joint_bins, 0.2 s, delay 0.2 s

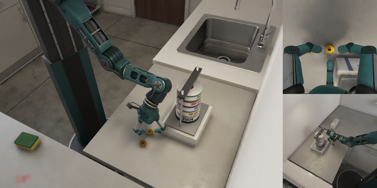R joints -12 34 57 -39 -104 -75, 543 26 30, 0 0 -100, 16 99 0, 47, tips 0 -32 136, 28 16 137, -28 16 137. Torso joints 817. Base. Camera 1064 -404 932, -56 43 -71, 66 74 -7

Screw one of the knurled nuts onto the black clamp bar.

128 130 115 129 137 135 81 128 128 128 128 128 128 128 128 128 128 128 128 128
